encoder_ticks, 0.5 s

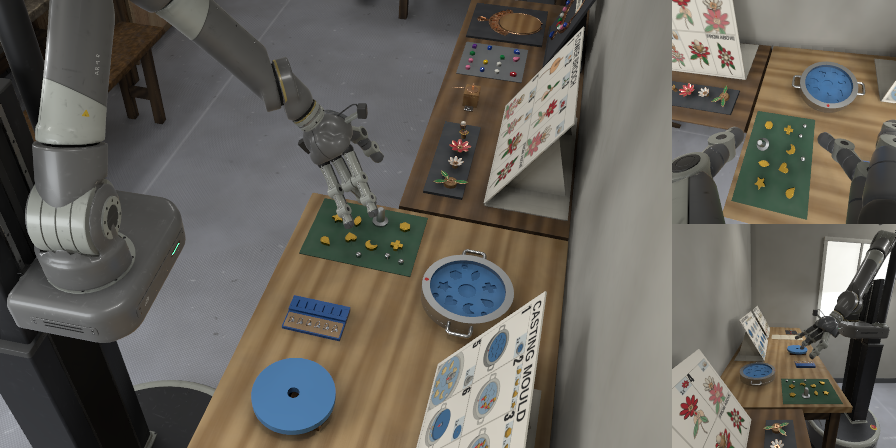R joints -96 28 -43 125 125 -16 28, 463 396 193, 64 11 -76, 8 -99 -7, 100, tips 0 -67 176, 30 123 158, 0 57 178, -30 123 158. Torso joints 780. Camera 658 -706 1122, -17 70 -69, 97 23 -1
960,2363,1562,3467,3469,1864,2361,100,0,-67,176,30,123,158,0,57,178,-30,123,158,780

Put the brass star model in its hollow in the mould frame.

995,2376,1556,3521,3265,2077,2221,92,0,-59,175,30,124,156,0,55,179,-30,124,156,780
